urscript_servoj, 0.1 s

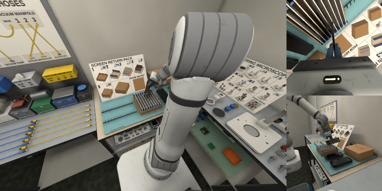R joints 33 4 127 47 43 -38, 479 -140 152, 49 28 -82, 36 80 49, 6. Torso joints 380. Base. Head -23 46. Camera -3 119 612, 64 -27 -72, -39 -92 0
servoj([0.5798, 0.0657, 2.2106, 0.8289, 0.7547, -0.6574])
rq_move(241)
set_torso([0.380])
set_base([0.000, 0.000, 0.0000])
set_head([-0.3993, 0.8094])

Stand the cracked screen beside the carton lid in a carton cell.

servoj([0.4928, 0.0369, 2.1877, 0.6172, 0.7843, -0.5155])
rq_move(244)
set_base([0.000, 0.000, -0.0001])
